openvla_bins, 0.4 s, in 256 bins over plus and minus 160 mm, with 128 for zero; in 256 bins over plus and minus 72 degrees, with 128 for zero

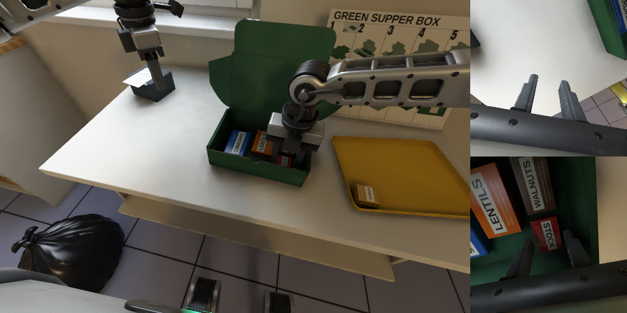R 127 7 488, 0 63 78, 95 24 -19, 46. L -189 -186 470, 0 64 77, 46 68 -56, 34. Base. Camera 426, 0 -63 -77

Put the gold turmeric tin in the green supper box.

166 106 78 128 128 128 106 128 128 128 128 128 128 78 128 128 128
